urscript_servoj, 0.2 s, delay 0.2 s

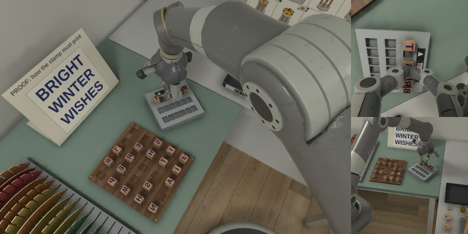R joints -13 51 -19 79 4 57 -22, 730 8 63, 7 -1 -100, 99 -8 7, 0, tips 0 -10 175, 30 105 172, 0 8 177, -30 105 172. Torso joints 755. Camera 310 263 749, 40 -28 -87, -51 -86 5
servoj([-0.2313, 0.8861, -0.3402, 1.3872, 0.0717, 0.9990, -0.3794])
rq_move(255)
set_thumb([0.000, -0.010, 0.175])
set_index([0.030, 0.105, 0.172])
set_middle([0.000, 0.008, 0.177])
set_ring([-0.030, 0.105, 0.172])
set_torso([0.755])

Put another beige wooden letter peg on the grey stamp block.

servoj([-0.3004, 0.7774, -0.3196, 1.5599, 0.0697, 0.9116, -0.3849])
rq_move(213)
set_thumb([0.000, -0.025, 0.176])
set_index([0.030, 0.125, 0.157])
set_middle([0.000, 0.024, 0.178])
set_ring([-0.030, 0.125, 0.157])
